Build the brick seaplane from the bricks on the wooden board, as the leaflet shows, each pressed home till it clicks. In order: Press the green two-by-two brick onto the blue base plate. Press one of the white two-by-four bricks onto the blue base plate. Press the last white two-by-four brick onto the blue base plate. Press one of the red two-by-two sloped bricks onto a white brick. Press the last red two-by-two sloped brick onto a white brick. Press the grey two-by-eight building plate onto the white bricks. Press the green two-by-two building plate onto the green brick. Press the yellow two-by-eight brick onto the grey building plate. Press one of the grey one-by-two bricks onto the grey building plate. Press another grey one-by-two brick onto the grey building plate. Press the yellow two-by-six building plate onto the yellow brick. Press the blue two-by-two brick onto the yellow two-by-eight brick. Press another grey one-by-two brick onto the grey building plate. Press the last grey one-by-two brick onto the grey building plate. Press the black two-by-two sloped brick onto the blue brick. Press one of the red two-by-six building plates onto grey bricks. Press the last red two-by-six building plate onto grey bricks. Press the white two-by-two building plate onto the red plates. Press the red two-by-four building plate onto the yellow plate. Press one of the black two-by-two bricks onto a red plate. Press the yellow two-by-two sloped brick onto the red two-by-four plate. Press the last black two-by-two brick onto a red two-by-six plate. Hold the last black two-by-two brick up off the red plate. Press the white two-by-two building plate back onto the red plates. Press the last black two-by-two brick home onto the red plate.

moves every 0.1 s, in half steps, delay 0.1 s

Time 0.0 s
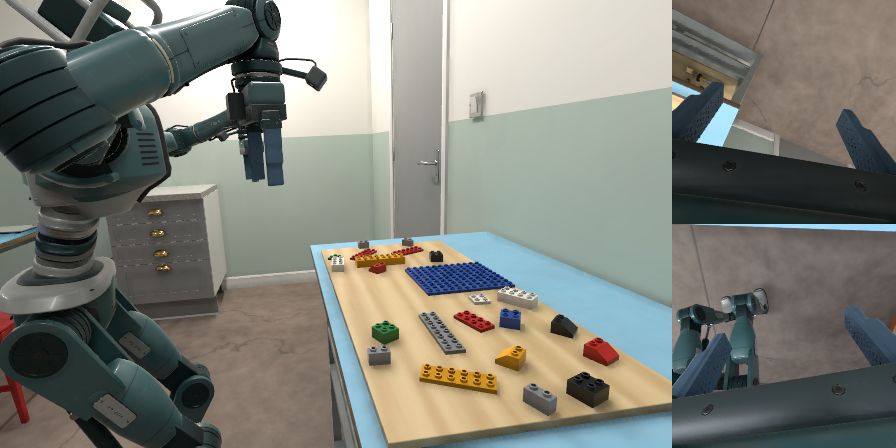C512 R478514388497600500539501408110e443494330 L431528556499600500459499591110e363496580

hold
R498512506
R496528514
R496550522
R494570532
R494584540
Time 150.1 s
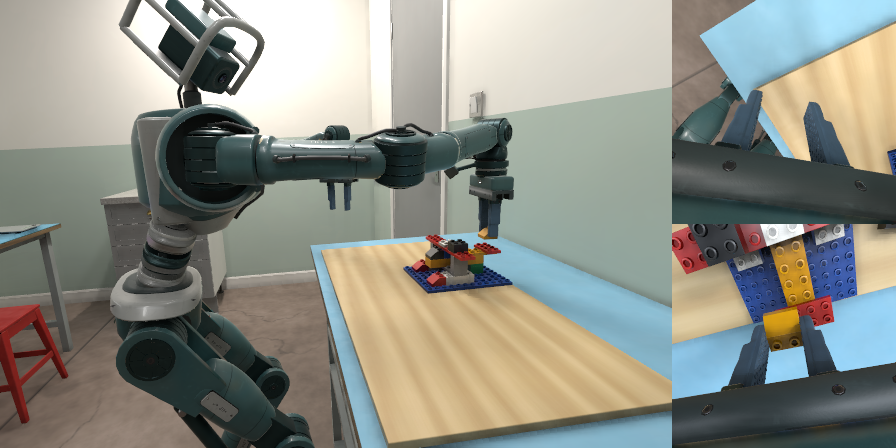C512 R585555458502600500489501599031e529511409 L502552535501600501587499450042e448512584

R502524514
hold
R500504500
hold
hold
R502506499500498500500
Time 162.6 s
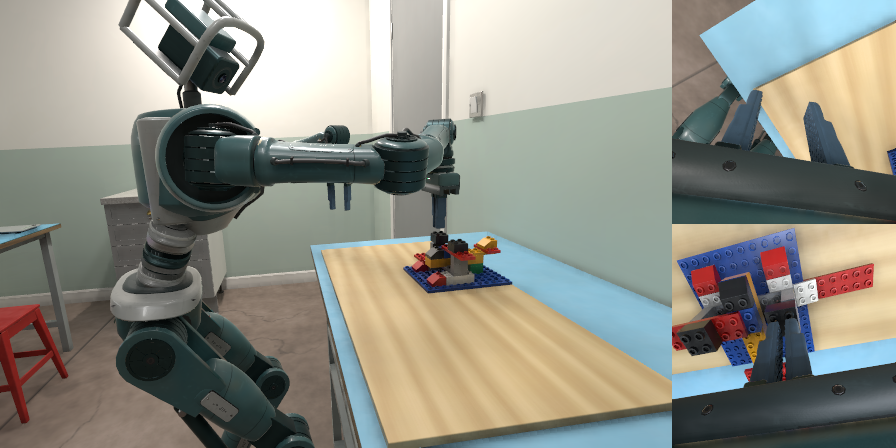C512 R560553471503600500484501599005e528513404 L502552535501600501587499450042e448512584

R500506500
R500512500
R500518500
R500522500
R500516500
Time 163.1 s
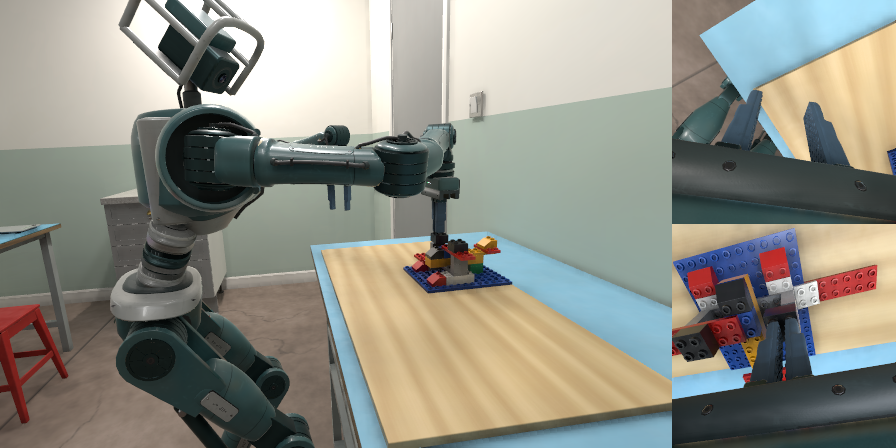C512 R560556471503600500484501599005e528514403 L502552535501600501587499450042e448512584

hold
hold
R501504498
R502496499
R501484496
R501470481
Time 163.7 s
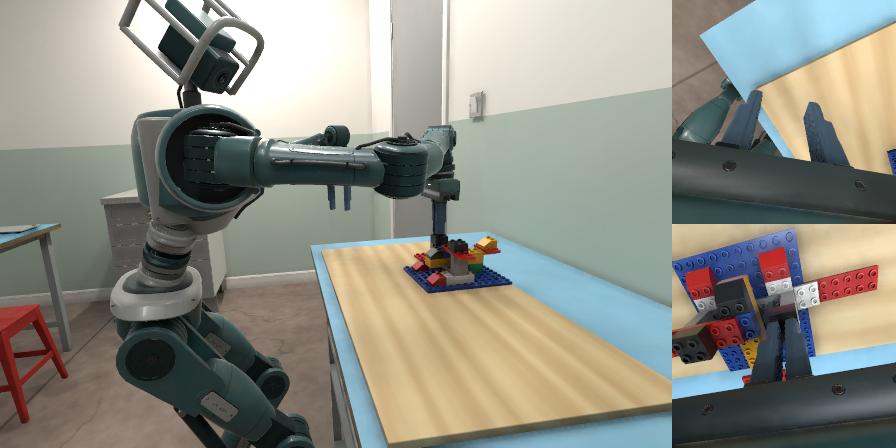C512 R560556471502600500484501599005e528514403 L502552535501600501587499450042e448512584

R501466458
R502474427
R505482401
R505486386
R501490379
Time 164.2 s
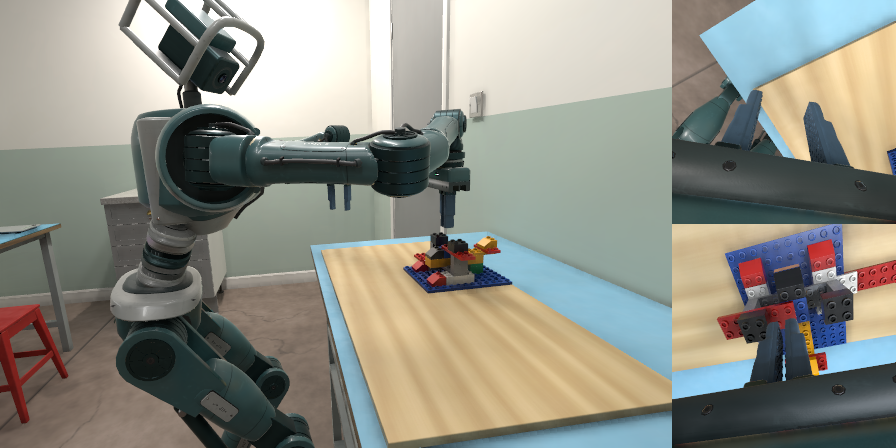C512 R561549452503600500484501599005e526512390 L502552535501600500587499450042e448512584

R502492373
R505496372
R506502382
R503506399
R502512425
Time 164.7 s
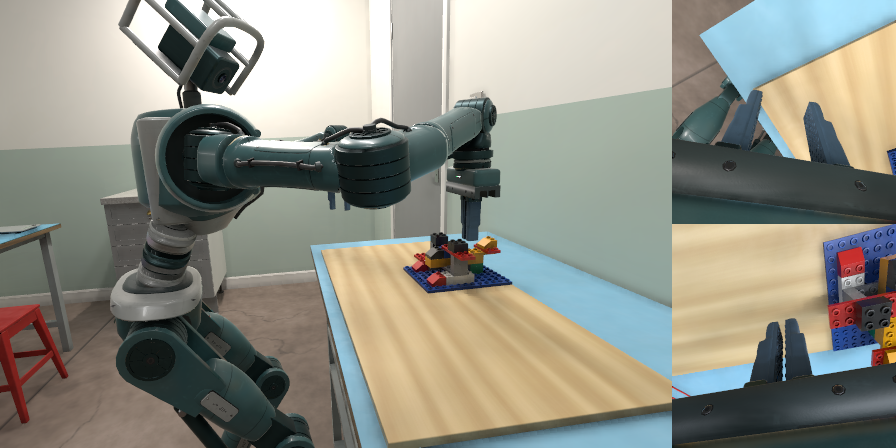C512 R562548418503600500484500599005e515511365 L502552535501600501587499450042e448512584

R502514448
R503510472
hold
hold
hold
hold
